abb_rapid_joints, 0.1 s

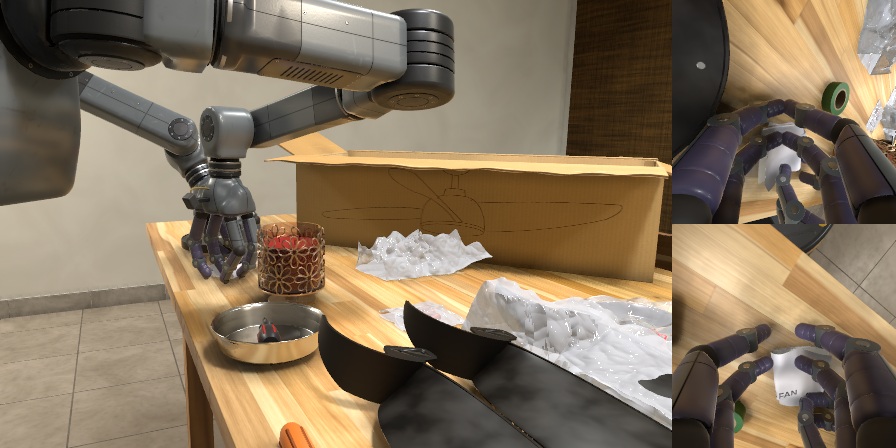R joints 82 47 -98 109 -98 77 163, 476 -73 19, -2 4 -100, 17 98 3, 26, tips 22 -23 175, 22 22 175, -22 22 175, -22 -23 175. L joints 100 35 -119 105 120 -34 129, 590 -54 26, -4 -60 -80, -14 -79 60, 0, tips 22 6 176, 22 -7 176, -22 -8 175, -22 5 175. Torso joints 541. Camera -379 -660 296, 91 38 -18, 39 -92 0
T_ROB_R: MoveAbsJ [82.3,47.2,-98.4,109.4,-97.6,77.1,163.1], vmax, fine, tool0;
T_ROB_R: g_MoveTo 26.4;
T_ROB_R: Set_thumb [22.4,-23.3,175.2];
T_ROB_R: Set_index [22.1,22.3,175.0];
T_ROB_R: Set_middle [-22.1,22.3,175.1];
T_ROB_R: Set_ring [-22.1,-23.3,174.7];
T_ROB_L: MoveAbsJ [99.6,34.7,-119.4,104.6,120.4,-34.5,129.4], vmax, fine, tool0;
T_ROB_L: g_MoveTo 0.0;
T_ROB_L: Set_thumb [22.1,6.2,175.7];
T_ROB_L: Set_index [22.1,-7.0,176.0];
T_ROB_L: Set_middle [-22.1,-8.5,175.0];
T_ROB_L: Set_ring [-22.1,5.0,175.3];
Set_torso [540.9];

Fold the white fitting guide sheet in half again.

T_ROB_R: MoveAbsJ [82.3,47.2,-98.4,109.4,-97.6,77.1,163.0], vmax, fine, tool0;
T_ROB_R: g_MoveTo 22.4;
T_ROB_R: Set_thumb [22.4,-21.0,176.1];
T_ROB_R: Set_index [22.1,20.1,175.9];
T_ROB_R: Set_middle [-22.1,20.0,175.9];
T_ROB_R: Set_ring [-22.1,-22.1,175.6];
T_ROB_L: g_MoveTo 0.2;
T_ROB_L: Set_thumb [22.1,-8.1,168.3];
T_ROB_L: Set_index [22.1,15.0,165.2];
T_ROB_L: Set_middle [-22.1,10.9,165.6];
T_ROB_L: Set_ring [-22.1,-15.2,164.4];
